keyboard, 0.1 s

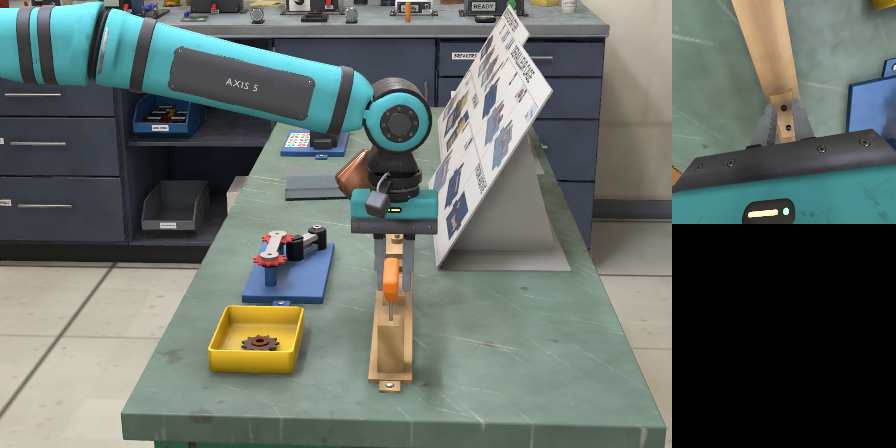R 70 521 1271, 0 100 0, -100 0 7, 22. Camera 556, 0 33 94, 100 1 0

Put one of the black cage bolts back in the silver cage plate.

> a1 f1 x22
